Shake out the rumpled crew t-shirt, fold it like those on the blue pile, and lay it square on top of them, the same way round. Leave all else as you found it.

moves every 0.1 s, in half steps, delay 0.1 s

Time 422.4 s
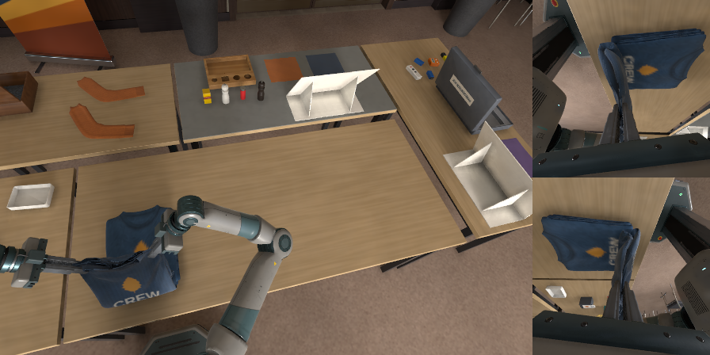C560 R422742314443578474523484404007e526743324 L376743301568573505476515596008e273744260

R492528531494500499500 L493530533492500498500
R492530531494500499500 L493530533492500498500
R493530530492500498500 L492530531492498498500
R493530530492500498500 L492530531492498498500
R493530530492500498500 L491530530492500498500
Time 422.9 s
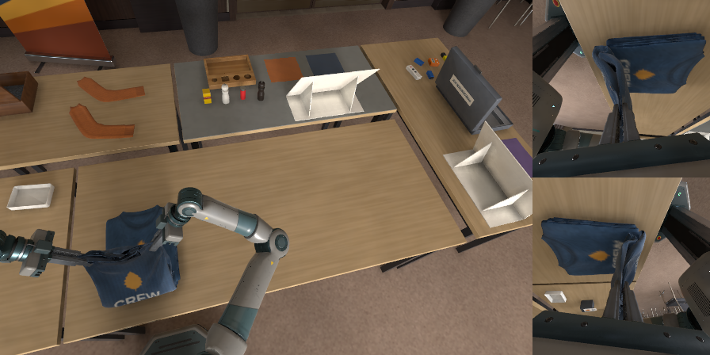C560 R420749321444577470523480405007e524747324 L374749309569572502477520595008e275748262

R492530529493500497500 L492530529492500498500
R492530529493502497500 L491528530
R493530530493502497500 L492528531494500499500
R493528530492502498500 L492530531494500499500
R496528531492500498500 L493530530492500498500
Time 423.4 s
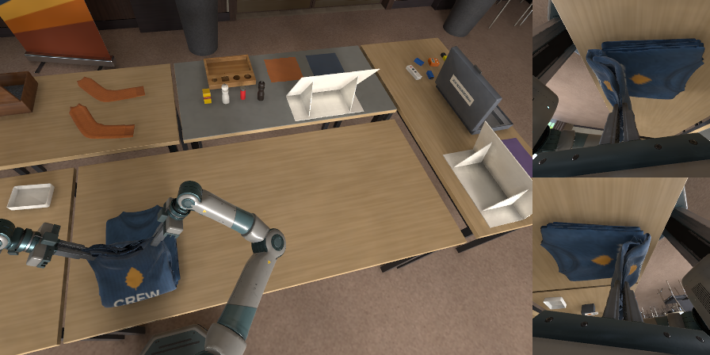C560 R419755327445577466522474406007e521751325 L372756315570571498477525594008e276752263

R493530530 L493530530492500498500
R493530530493500497500 L493530530492500498500
R491530530493500497500 L492530531492500498500
R492530531492500498500 L493528530
R493526526 L494524528494498499500
